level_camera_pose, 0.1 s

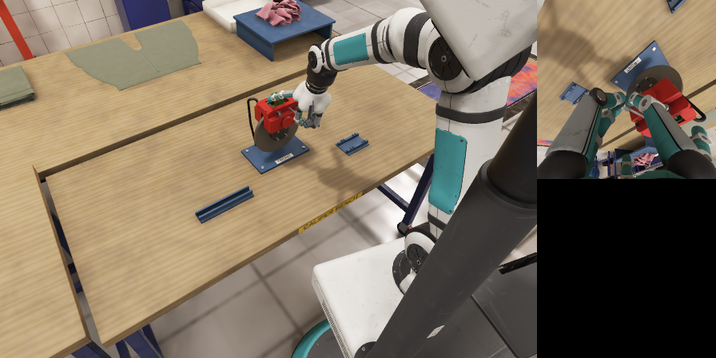R 95 672 849, -14 95 27, -43 -31 85, 151, tips 0 -17 147, 10 -4 148, 69 94 130, -69 95 130, -15 -3 151. Base. Camera 892, -1 74 67, 100 2 0
R524668462486595527457469585151t500500500i500500500m500500500r500500500l500500500 B500500500

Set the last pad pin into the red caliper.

R523668463486595527457469585151i491500495l509501496
